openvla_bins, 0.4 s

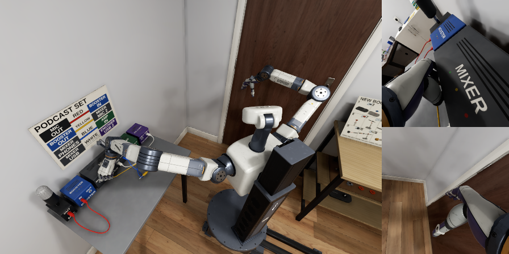R 426 -266 1336, 0 74 68, -45 -60 66, 96, tips 15 -12 123, 21 106 124, 4 106 125, -13 107 122, -28 104 102. L -471 289 1026, 1 73 68, 42 -62 67, 1, tips 16 -35 105, 19 -58 107, 7 -45 63, -10 -43 56, -22 -42 51. Base. Camera 939, 0 -74 -68

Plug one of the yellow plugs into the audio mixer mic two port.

128 128 128 128 128 128 255 128 128 128 128 128 128 128 128 128 128 128 128 128 128 128 127 125 125 128 128 128 8 125 143 136 125 113 137 128 128 128 128 128 128 128 128 128 128 128 128
